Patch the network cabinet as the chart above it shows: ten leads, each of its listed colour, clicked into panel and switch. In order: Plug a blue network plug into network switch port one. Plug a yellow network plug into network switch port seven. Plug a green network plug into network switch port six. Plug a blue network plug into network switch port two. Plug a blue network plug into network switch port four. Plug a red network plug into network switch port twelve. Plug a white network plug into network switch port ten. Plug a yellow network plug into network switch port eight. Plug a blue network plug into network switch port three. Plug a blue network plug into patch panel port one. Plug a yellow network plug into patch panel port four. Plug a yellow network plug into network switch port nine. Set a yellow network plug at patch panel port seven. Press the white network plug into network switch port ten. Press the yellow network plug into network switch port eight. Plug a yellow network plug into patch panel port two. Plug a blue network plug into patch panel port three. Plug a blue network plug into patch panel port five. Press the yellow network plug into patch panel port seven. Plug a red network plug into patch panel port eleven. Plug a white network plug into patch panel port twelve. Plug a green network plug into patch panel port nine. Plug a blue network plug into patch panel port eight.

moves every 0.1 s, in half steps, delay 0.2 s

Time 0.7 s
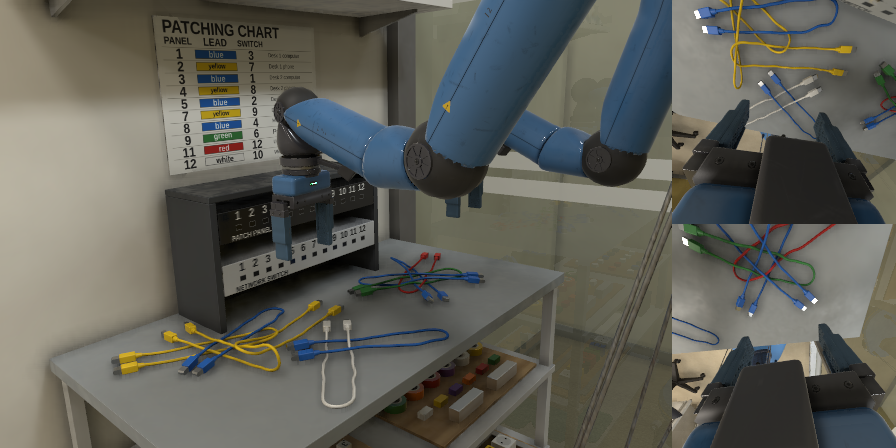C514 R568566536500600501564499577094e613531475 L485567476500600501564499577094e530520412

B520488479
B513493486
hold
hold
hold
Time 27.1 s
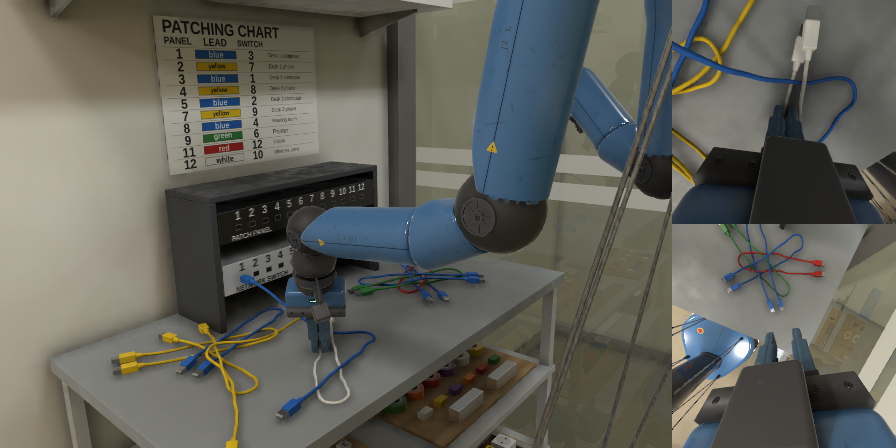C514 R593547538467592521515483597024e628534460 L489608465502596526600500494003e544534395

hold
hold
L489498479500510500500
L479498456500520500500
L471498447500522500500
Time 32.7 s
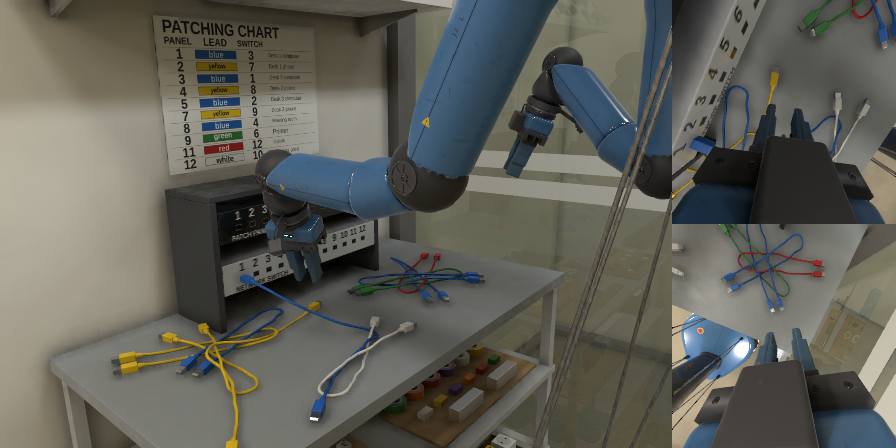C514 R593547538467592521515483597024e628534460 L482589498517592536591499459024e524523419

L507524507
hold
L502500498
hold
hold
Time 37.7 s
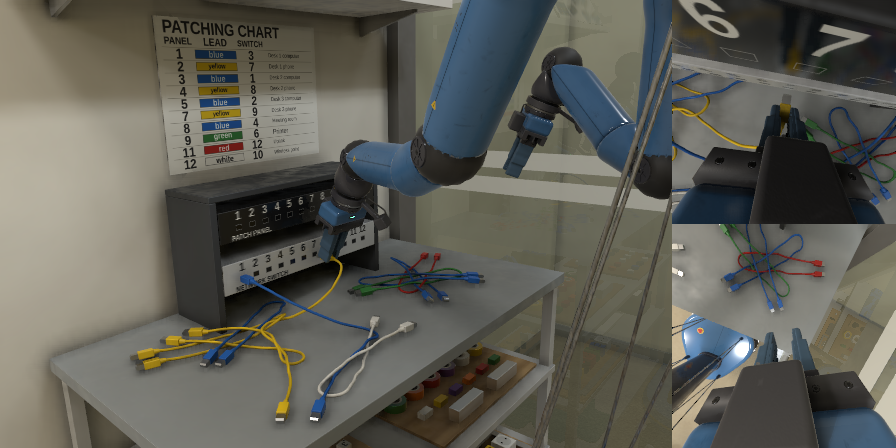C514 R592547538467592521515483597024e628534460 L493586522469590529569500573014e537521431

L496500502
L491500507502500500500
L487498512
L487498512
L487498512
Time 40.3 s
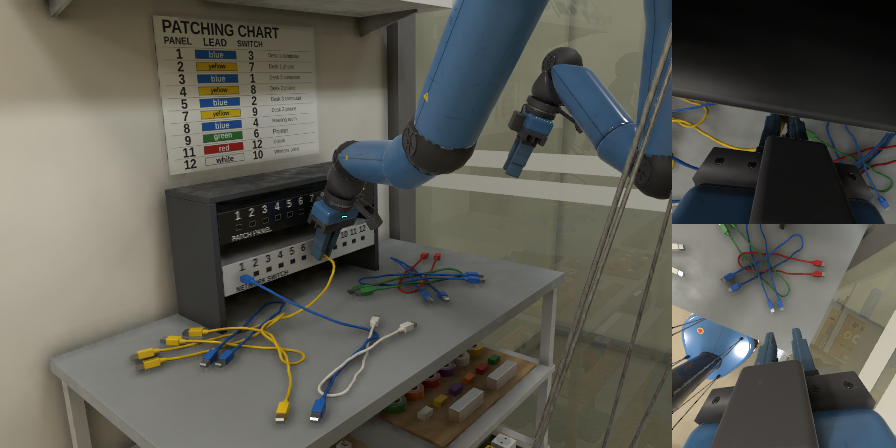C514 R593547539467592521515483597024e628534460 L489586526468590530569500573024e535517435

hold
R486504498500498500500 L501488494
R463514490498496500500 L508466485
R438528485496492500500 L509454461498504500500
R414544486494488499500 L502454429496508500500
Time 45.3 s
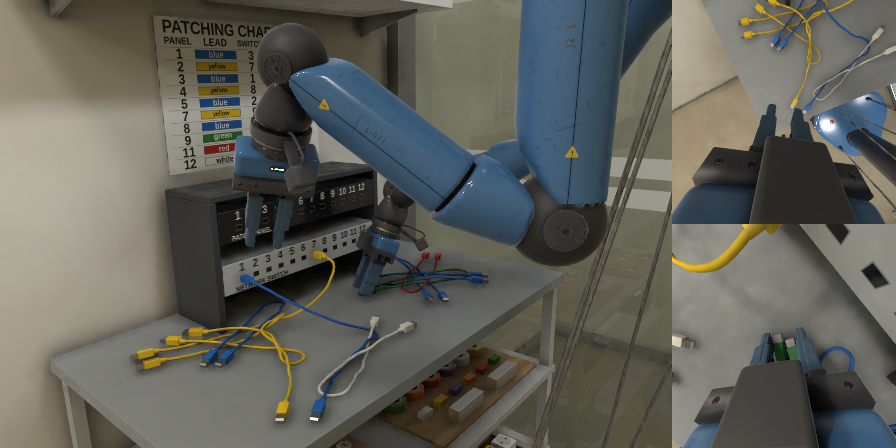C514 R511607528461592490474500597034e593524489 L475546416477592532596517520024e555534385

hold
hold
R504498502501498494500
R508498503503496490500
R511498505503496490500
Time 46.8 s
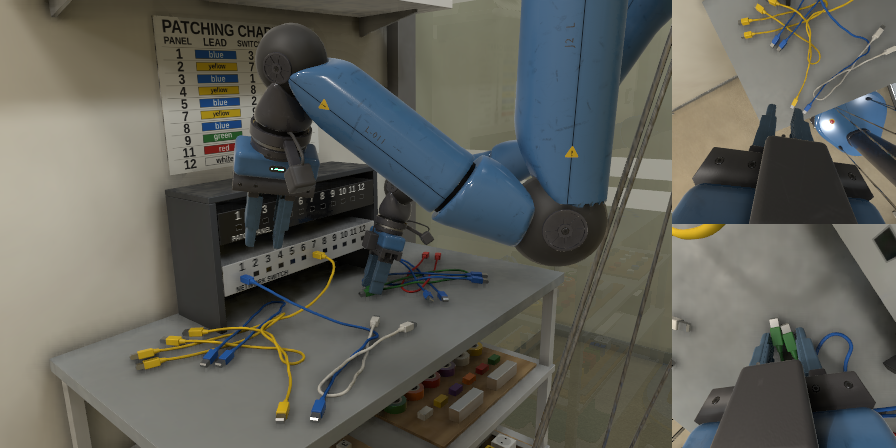C514 R516607528470595491471500596034e593524489 L475546416477592532596517520024e555534385

hold
hold
hold
hold
hold
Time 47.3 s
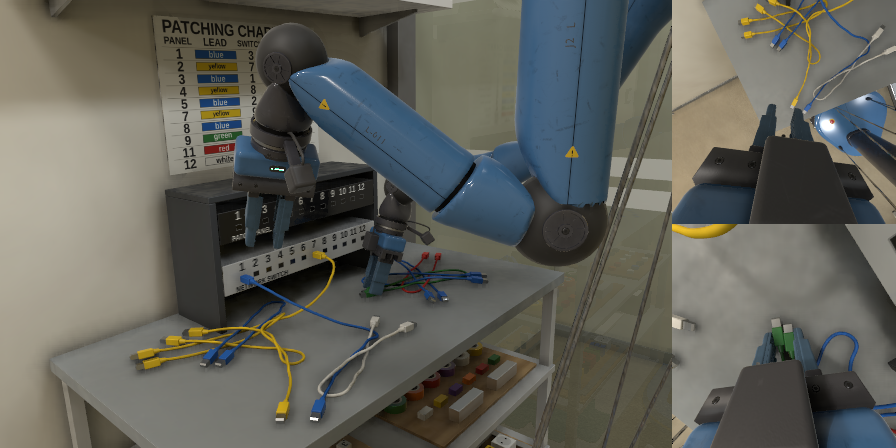C514 R516607527470595491471500596028e594524488 L475546416477592532596517520024e555534385

hold
R502500500502500500500
hold
hold
hold
hold
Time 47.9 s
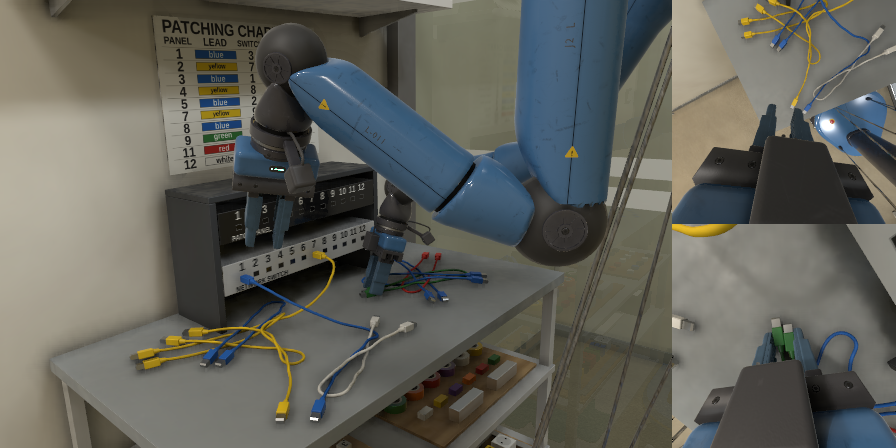C514 R516607527470595491471500596028e594525488 L475546416477592532596517520024e555534385

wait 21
R500500500500500500514
R500500500500500500508
hold
hold
R500494500
R506478501
R518464502
R532464502
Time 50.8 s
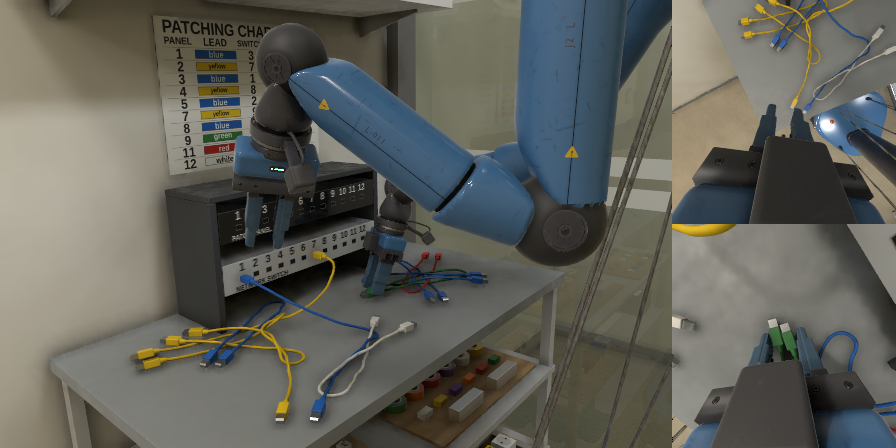C514 R516606527470595491471500596036e595525487 L475546416477592532596517520024e555534385

R541472503
R541480503
R532486502
R516494502
hold
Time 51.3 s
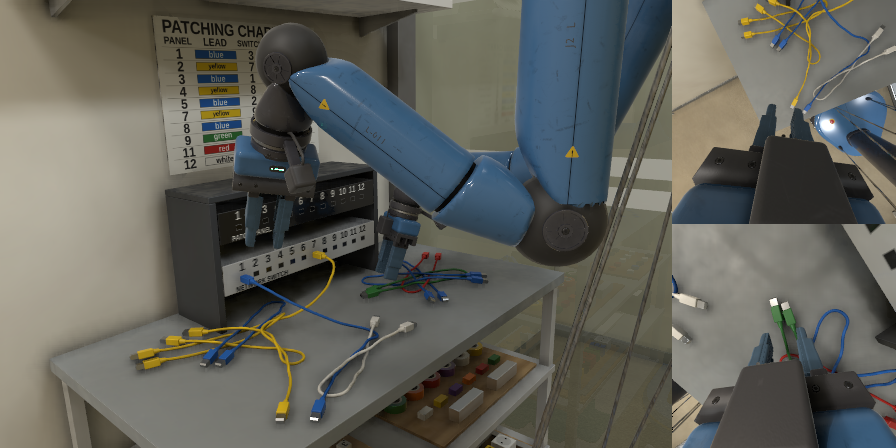C514 R525598528470595492471499596036e604529483 L475546416477592532596517520024e555534385

R500500500
hold
R502502500500498498476
R506512501501494494500
R508522501503490492500
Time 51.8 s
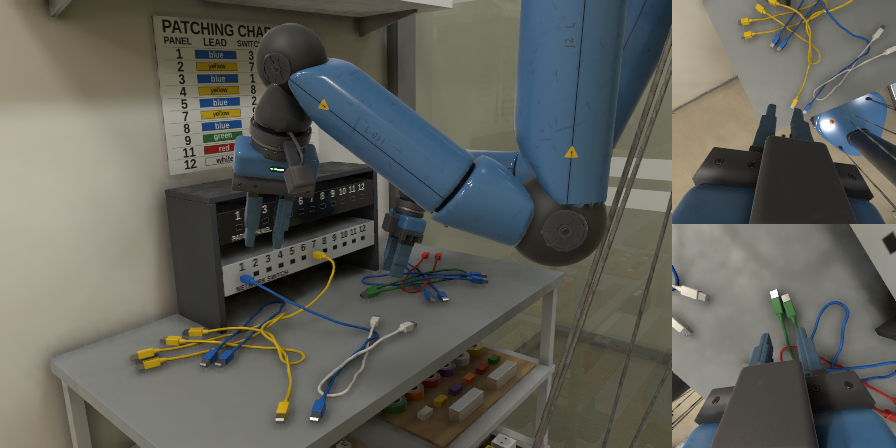C514 R527598528471595491471500596036e604529483 L475546416477592532596517520024e555534385

R504526500501492494500
R500526500502496498500
R496522500
R496520498
R496520498
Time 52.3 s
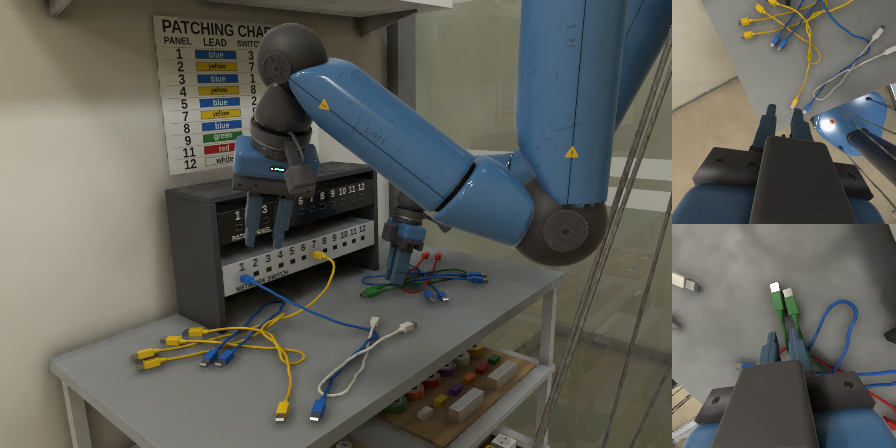C514 R528604528476597491465500594012e602528484 L475546416477592532596517520024e555534385

R498518498
hold
hold
R500500500
hold
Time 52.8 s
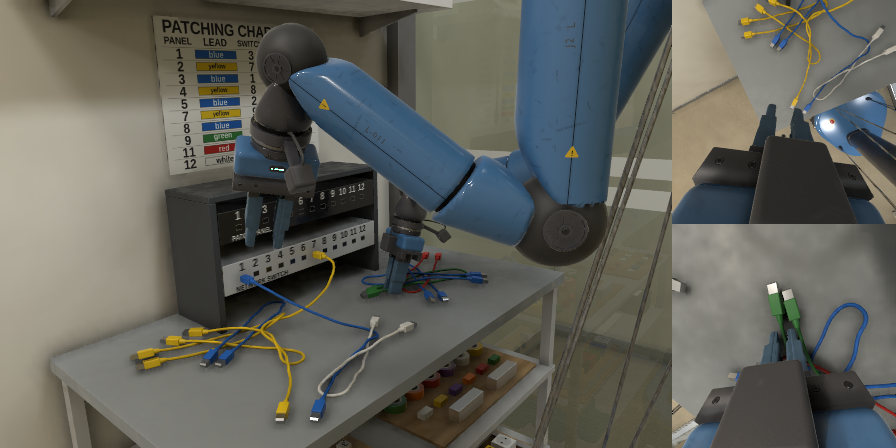C514 R527608528476597491465500594012e601528485 L475546416477592532596517520024e555534385

R500500500500500500488
hold
hold
hold
hold
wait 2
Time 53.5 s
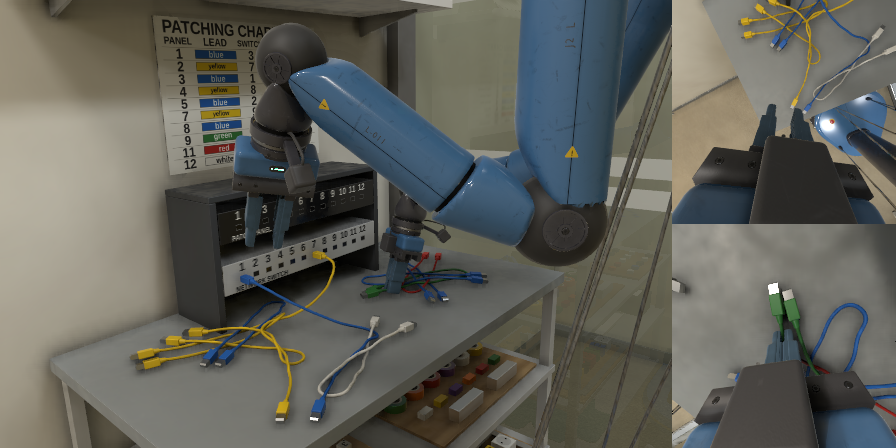C514 R527608528476597491465500594004e600528485 L475546416477592532596517520024e555534385

hold
hold
R502474496500492500500
R505448491500484500500
R512442486500476500500
R520448483498466500500
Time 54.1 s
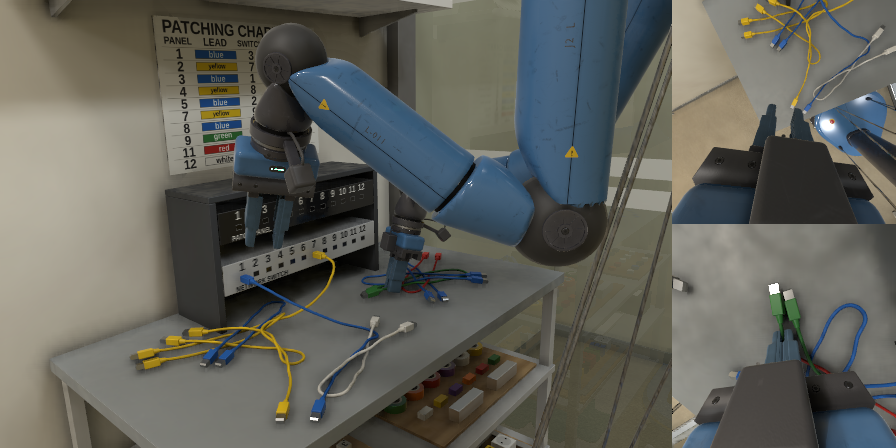C514 R527604527476597491461499592004e602528484 L475546416477592532596517520024e555534385

R526464483498460498500
R530480482500456498500
R532486482500454500500
R532488482500454500500
R535492486500454500500
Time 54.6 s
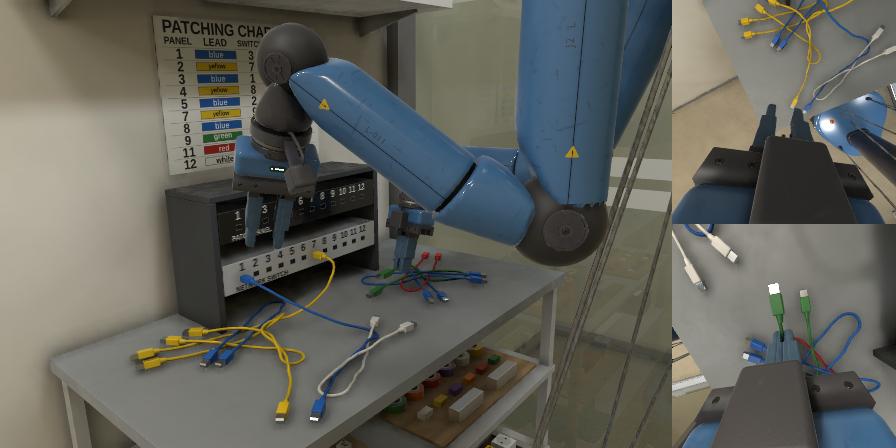C514 R534594523481597483431500573004e606530482 L475546416477592532596517520024e555534385

R537494490500454500500
R538496495500454498500
R540500501500454498500
R541504505500454500500
R543508507500454500500
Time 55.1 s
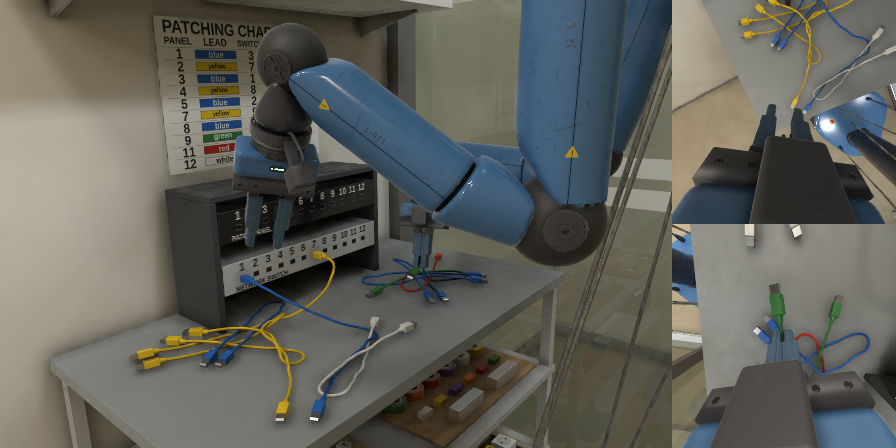C514 R544592520491597476406500535004e608531481 L475546416477592532596517520024e555534385

R543508509500456498500
R542506511500456500500
R540510515500456500500
R534516518500458500500
R529522523502462498500
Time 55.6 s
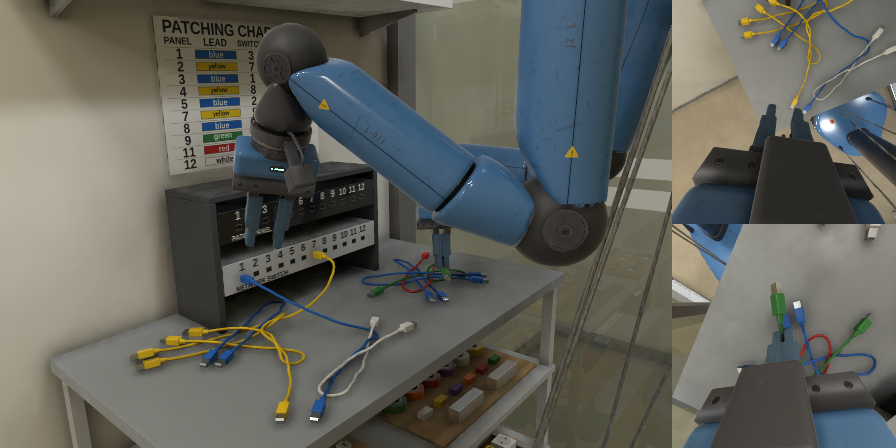C514 R556594523502597474400500492004e610531481 L475546416477592532596517520024e555534385

R525524527502464500500
R523532523500468500500
R519538520500476500500
R510540513500486500500
R505536505
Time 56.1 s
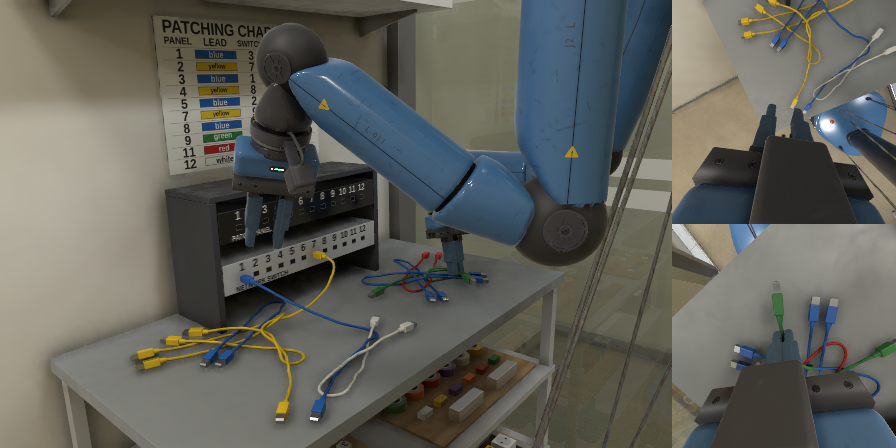C514 R563602529511596476409500459004e609530485 L475546416477592532596517520024e555534385

R502520500
R500504500
hold
R500500500
R500500500500500500520
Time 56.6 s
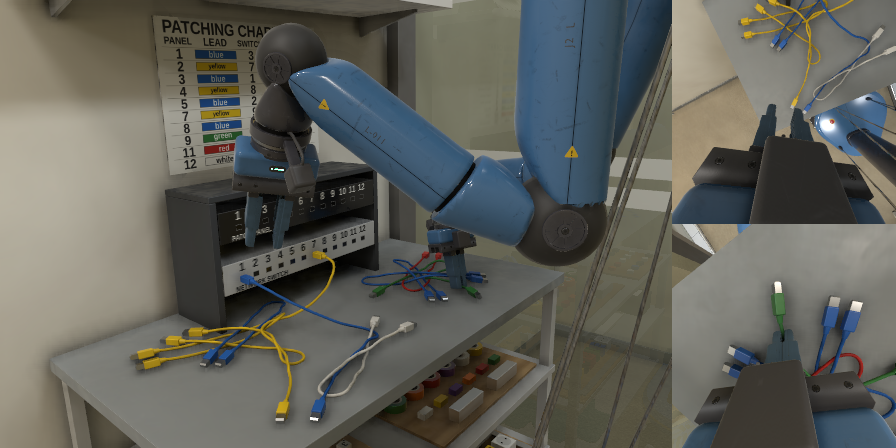C514 R564608530512597477411500455004e608530486 L475546416477592532596517520024e555534385

hold
hold
hold
hold
hold
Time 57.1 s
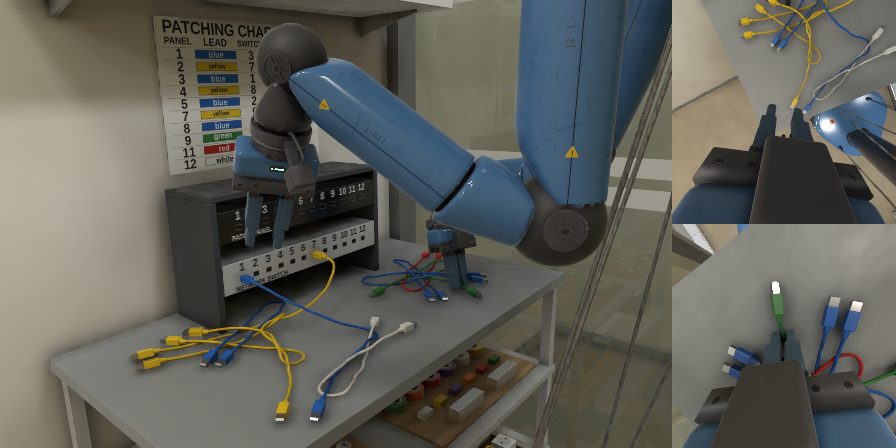C514 R564608530512597477411500455023e608530486 L475546416477592532596517520024e555534385

R498496500
R495476505
R487456510500506500500
R465452508500528500500
R442458503498550500500
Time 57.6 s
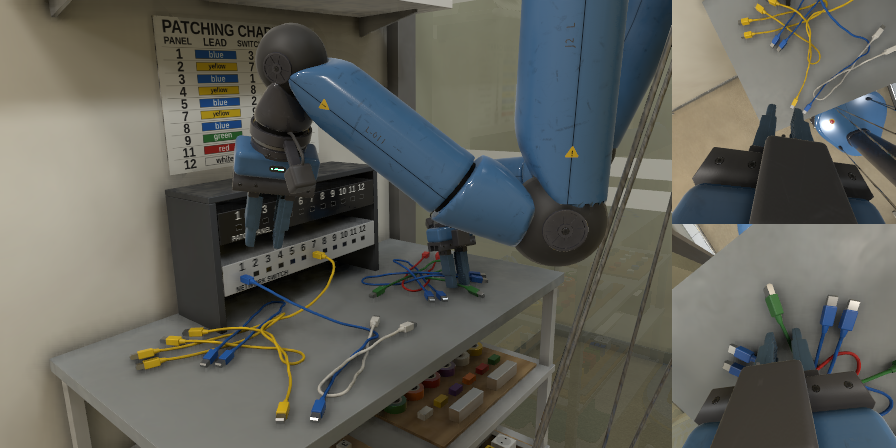C514 R563603531511597477410500457024e608529486 L475546416477592532596517520024e555534385

R432468500496560498500
R432474500494564499500
R436478500496564500500
R439480499496564500500
R437480499496566502500
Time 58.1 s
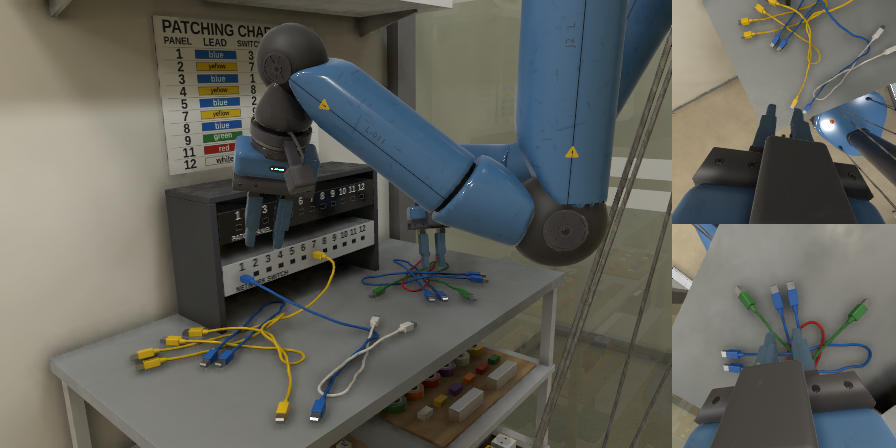C514 R547595532499596471400500505024e601526491 L475546416477592532596517520024e555534385

R435482498496566502500
R429488496496560502500
R429496496498554502500
R451516494498534502500
R477532493
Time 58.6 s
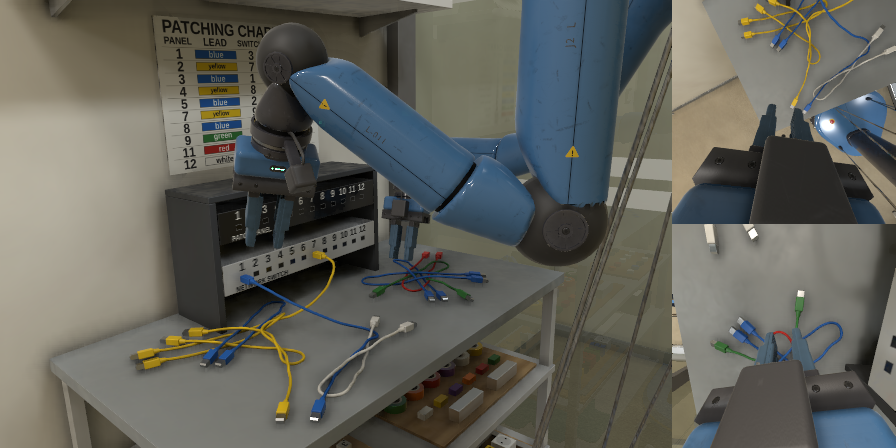C514 R528591531481595475421500561024e596524492 L475546416477592532596517520024e555534385

R493522495500502500500
R500506498
hold
hold
R496518497504506498500
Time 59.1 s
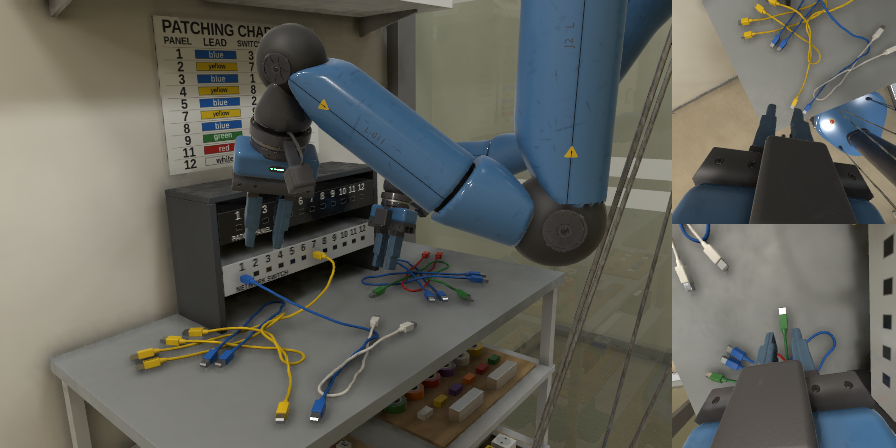C514 R523595530478595476428500569024e595523492 L475546416477592532596517520024e555534385

R491534491505512495500
R491540489503510496500
R491538491504506498500
R493534493
R495526495
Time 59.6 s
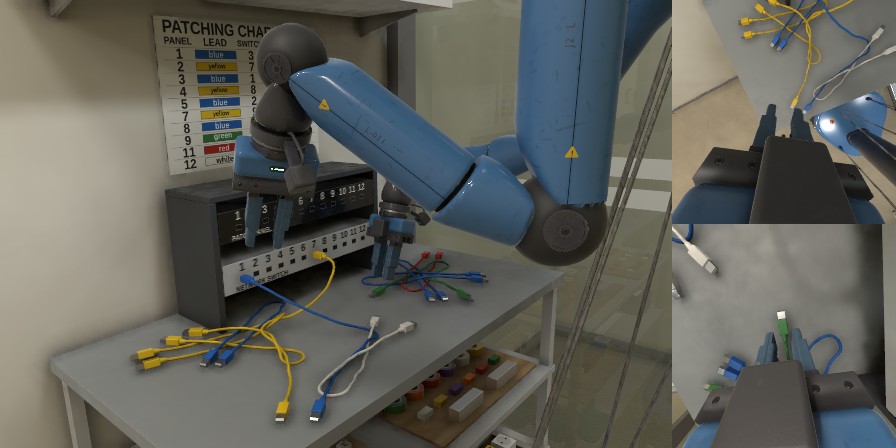C514 R521604528479596481433500574024e592523492 L475546416477592532596517520024e555534385

R498512496
hold
R500500500
hold
hold
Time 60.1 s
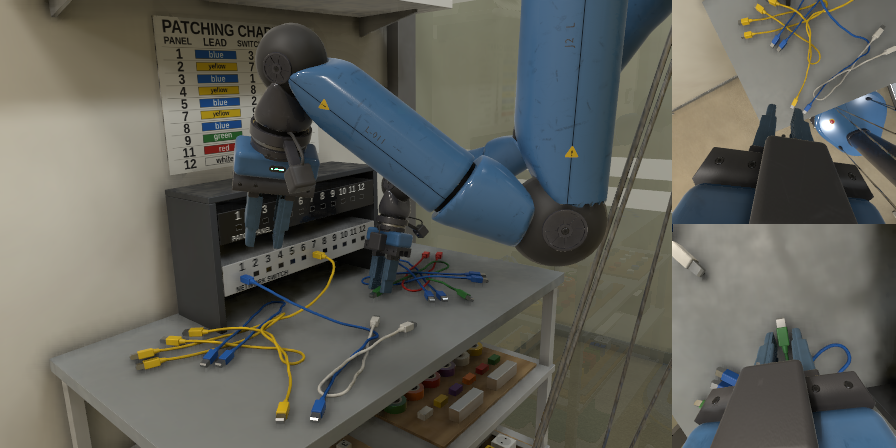C514 R520607527479596481433500574024e591522492 L475546416477592532596517520024e555534385

R502500500500500500476
hold
hold
hold
hold
hold
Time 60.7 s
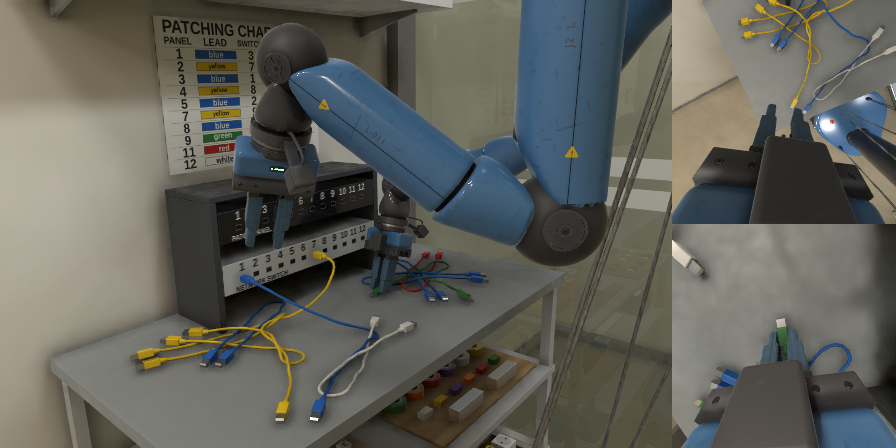C514 R520607527479596481433500574014e591522492 L475546416477592532596517520024e555534385

R500470498
R498436498500502500500
R496408500500504500500
R496388498498510500500
R491394495496532502500
R485410490497554504500
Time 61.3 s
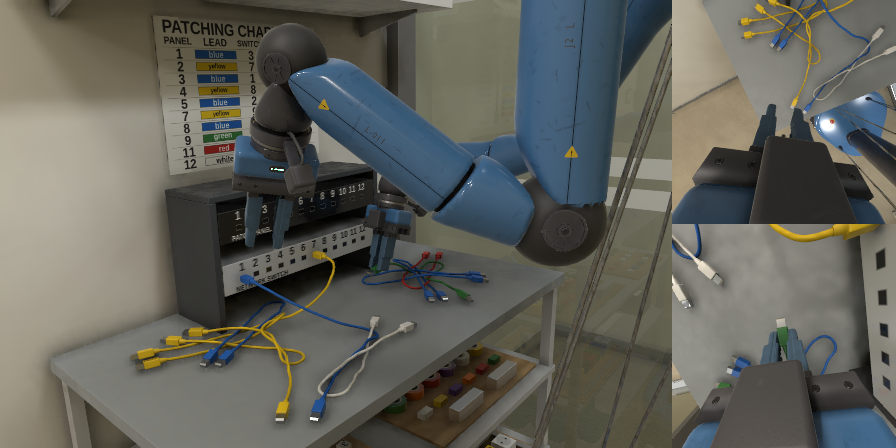C514 R520588527478596482436499577014e595525489 L475546416477592532596517520024e555534385

R476428485497562504500
R470440481497564506500
R459458477497566506500
R451474474499566508500
R444492472501566508500
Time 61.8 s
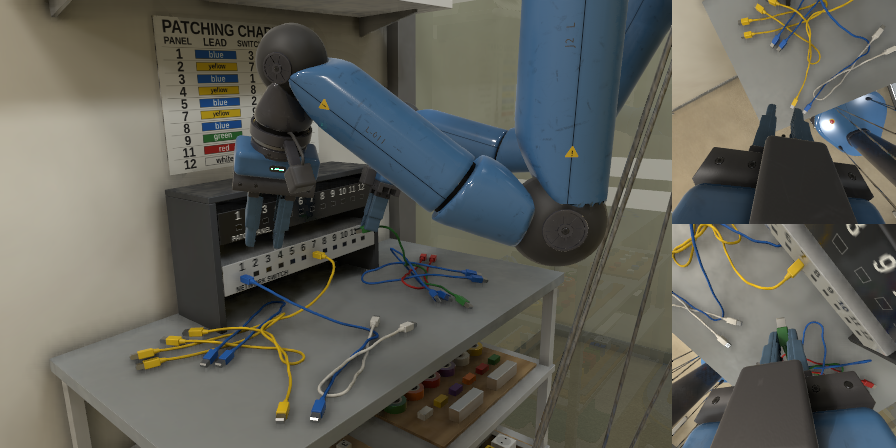C514 R512569523466594496489500599014e598528482 L475546416477592532596517520024e555534385

R442508473501566508500
R444522472501564508500
R447534474501564506500
R447548478503560506500
R450558484503552506500
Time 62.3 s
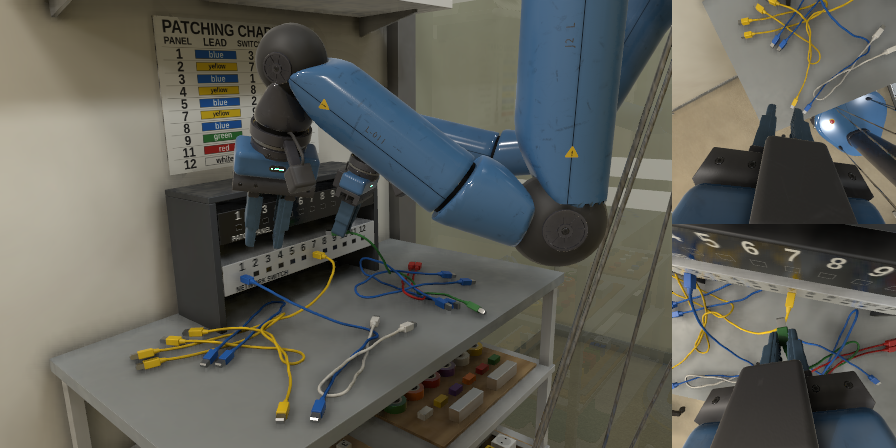C514 R497573515466592520549500587014e592526477 L475546416477592532596517520024e555534385

R465554496502530504500
R481544508
R493524509500502500500
R500506504
hold
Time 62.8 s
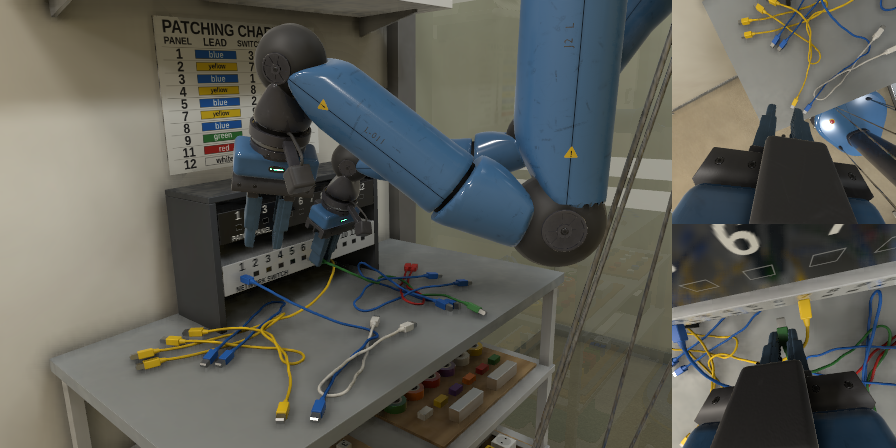C514 R488586515470590530570500572014e582522476 L475546416477592532596517520024e555534385

hold
hold
R497498504500498502500
R491498511503498506500
R490498513
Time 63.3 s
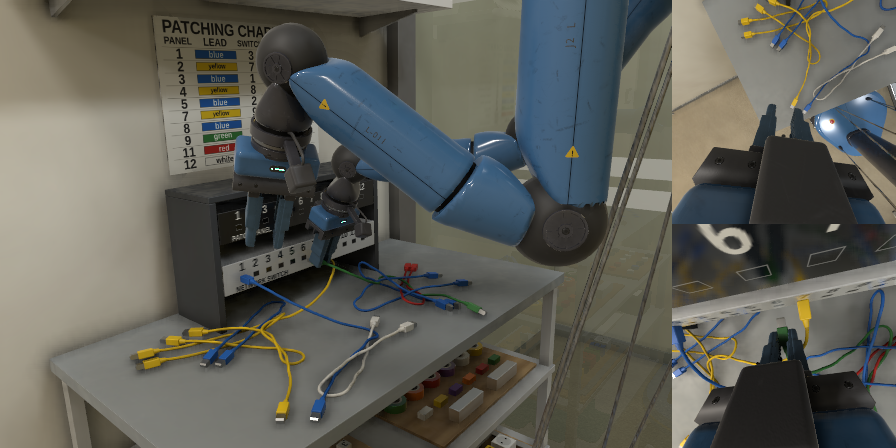C514 R488586515469590530569500572014e583522476 L475546416477592532596517520024e555534385

R488498514
R487498512
R487498510
R487500510
R486498514
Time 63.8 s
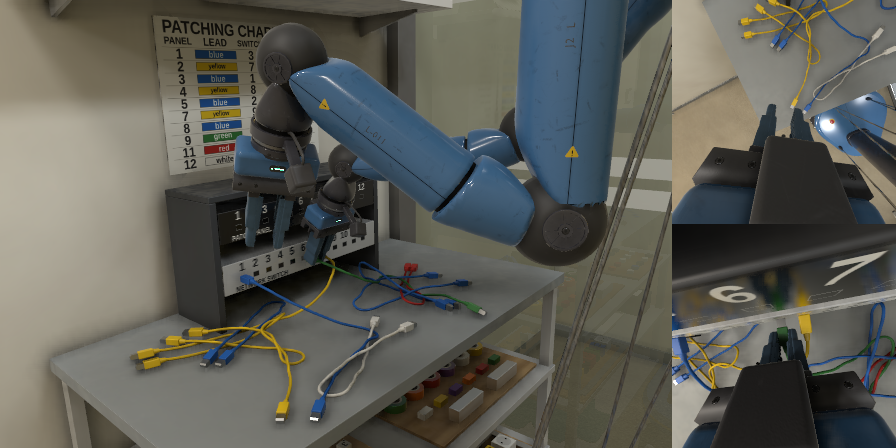C514 R485586518467589531569500573014e580520478 L475546416477592532596517520024e555535385

R486498514
R484496516502500502500
R486496516
R489496511
R497498504
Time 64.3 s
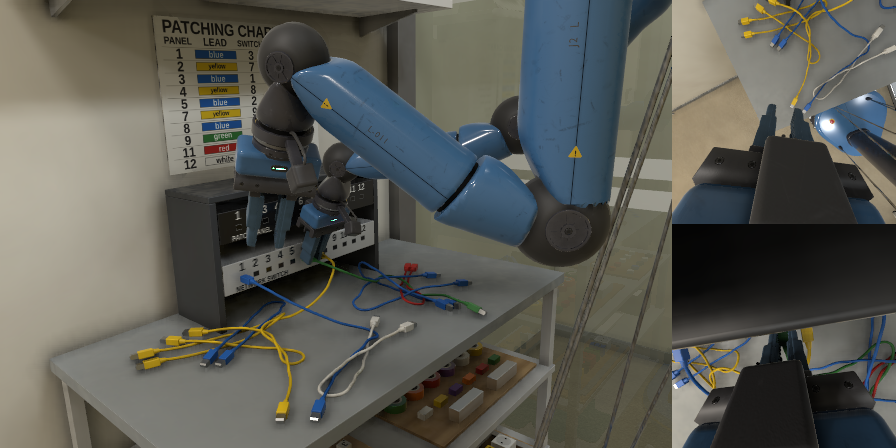C514 R483586520468590530569500573014e576517479 L475546415477592532596517520024e556534385

R502498500
R504498500
hold
R502498500
hold
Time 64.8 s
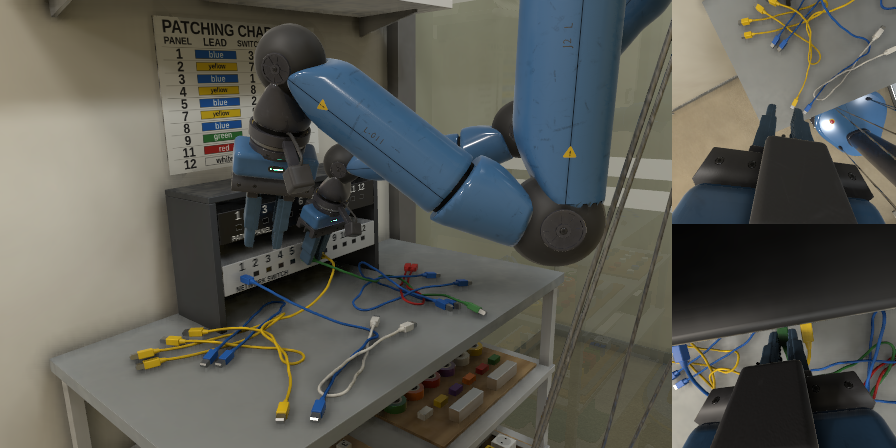C514 R483586520467589531569500573014e578518479 L475546416477592532596517520024e555534385

hold
R502498500500500500514 L502500500500500500515
R502498500500500500510
hold
hold
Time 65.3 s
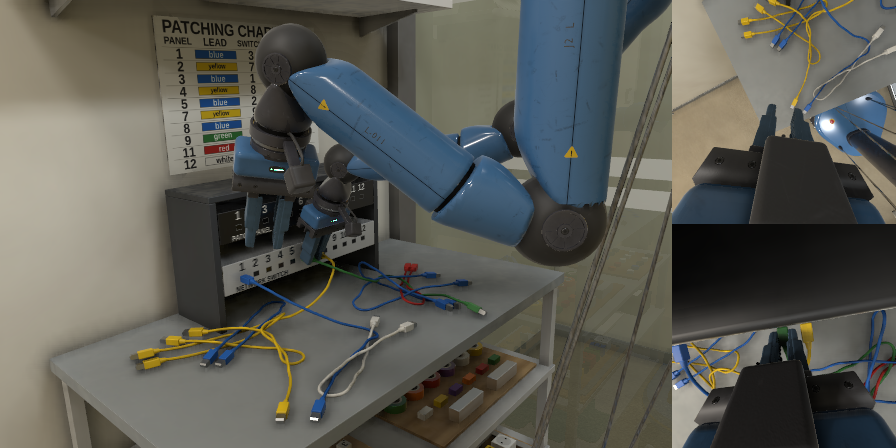C514 R483586520467589531569500573021e578518479 L475546416477592532596517520028e556534385

R504496498 L502500504
R513478492 L514502518500504500500
R527458489 L533506538502508502500
R556452497502494498500 L554514564504510500500
R584454508502490496500 L568524582504512498500
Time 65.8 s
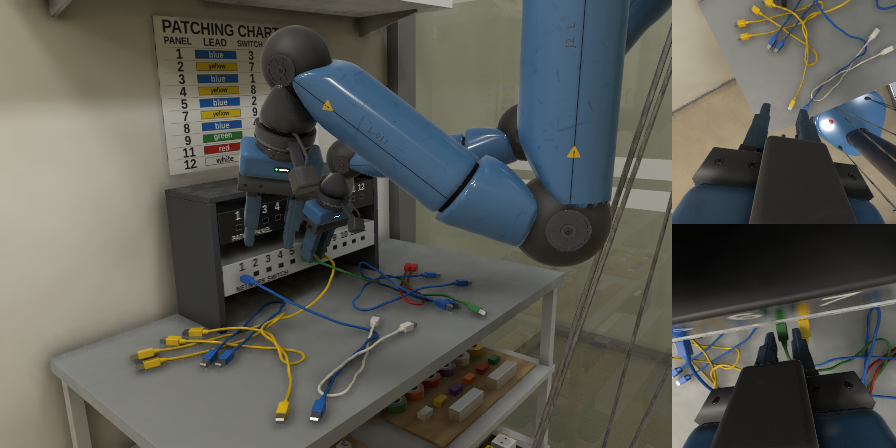C514 R487579518467589531568500573024e582521477 L480548422478592534597517517039e559534384

R601458516502486496500 L573530588504516498500
R605462520502484496500 L571532590504518498500
R603464522501484494500 L569534592503520496500
R601464522503482494500 L567536593505520493500
R603464522503480494500 L565536591505520493500
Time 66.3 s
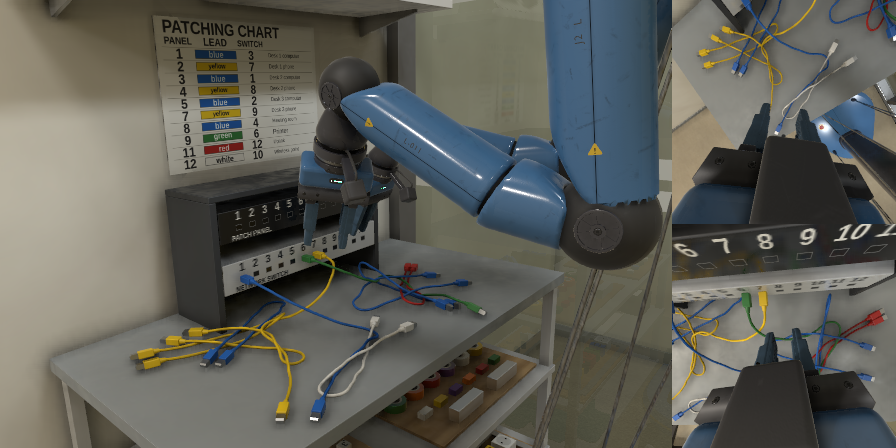C514 R513569522466590528558497581024e604531474 L498556444485591538599515503039e564533377

R606464524503480492500 L563534591503522494500
R608466525503480494500 L565532591503522494500
R610468525505480493500 L567534591505522493500
R610470525505482493500 L569536590505524493500
R608470525505482493500 L569538590503524494500
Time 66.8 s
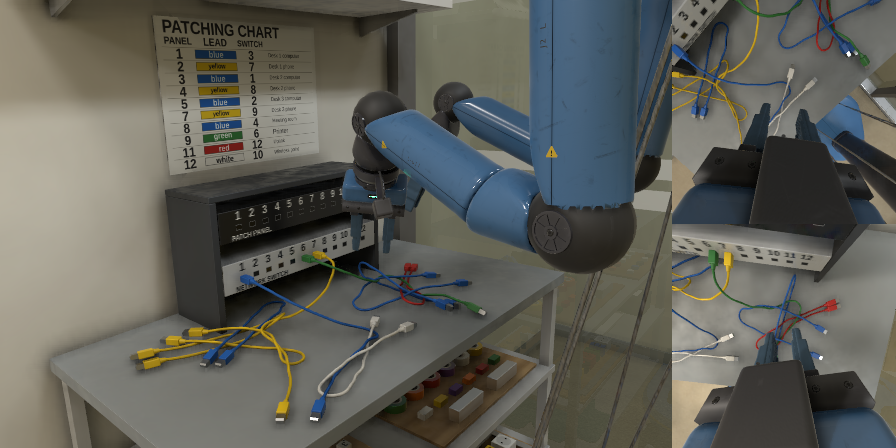C514 R542559528466591524541491591024e621534469 L516566469499591542598509483039e557534379

R608470523505480495500 L569540590503522494500
R610468523505482495500 L571540590503522494500
R610468523505484493500 L569538588503522494500
R606470524505484493500 L567536587503520494500
R598474525505486495500 L567534589503518494500
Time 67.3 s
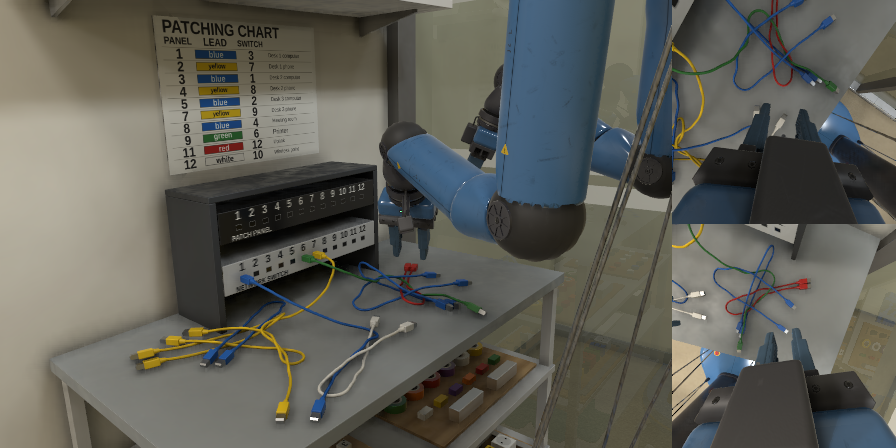C514 R575549535466591523523484596024e629534461 L538578496514589543592504461039e551534393

R587478524504490498500 L569532590502518496500
R563488519502492496500 L567532591502518496500
R536500512500496496500 L565534591502516496500
R515504506498498496500 L560536583502514496500
L551536572502512496500
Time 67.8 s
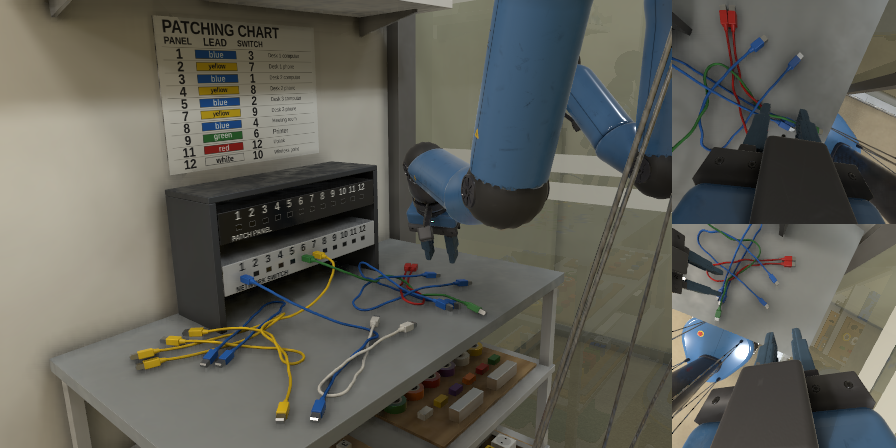C514 R592546539466592522515482597024e628534461 L555587519524588541585501448039e550529415

L534536550
L515532528
L505520511
hold
hold
